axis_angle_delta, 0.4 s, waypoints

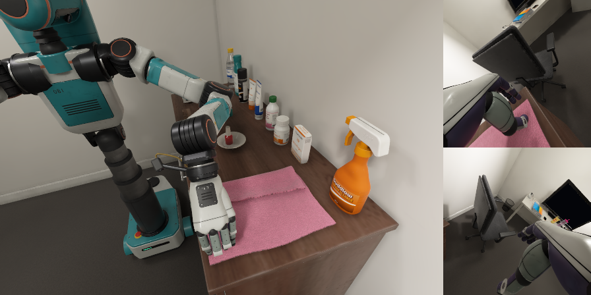R 585 18 334, 0 0 -100, 100 0 0, 93, tips 15 -10 122, 21 103 119, 4 105 123, -13 105 119, -28 102 98. L 623 327 51, 1 0 -100, -100 5 -1, 34, tips 15 -23 122, 21 -72 123, 4 -72 123, -12 -72 119, -28 -74 108. Camera 864 332 459, -79 15 -60, 26 96 -11

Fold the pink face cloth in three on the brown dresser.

right position: -0.1 0.0 -0.1; rotation: 0.18 -0.46 -0.87 0.1
left position: -0.2 0.0 -3.2; gripper: 3.4; thumb: 0.0 0.1 0.0; index: 0.0 -0.1 0.0; middle: 0.0 -0.1 0.0; ring: 0.0 0.0 0.0; little: 0.0 0.0 -0.1
